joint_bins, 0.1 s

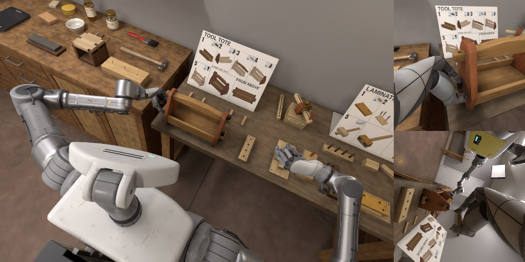R joints 5 71 17 113 143 -65 -130, 533 -342 1095, 76 59 -27, -59 80 9, 18, tips 15 27 134, 16 74 135, 7 47 80, -11 43 71. L joints 38 75 -52 130 45 -41 87, 582 207 944, 1 -56 -83, -100 1 -1, 18, tips 15 -26 134, 17 -73 135, 7 -47 80, -11 -43 71. Torso joints 689. Base. Camera -10 -150 1815, 52 16 -84, 43 -90 10

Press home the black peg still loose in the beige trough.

128 128 128 128 128 128 128 44 128 128 128 128 128 128 128 128 128 128 128 128 127 128 128 128 127 128 128 45 128 128 128 128 128 128 128 128 128 128 128 128 128 128 128 128
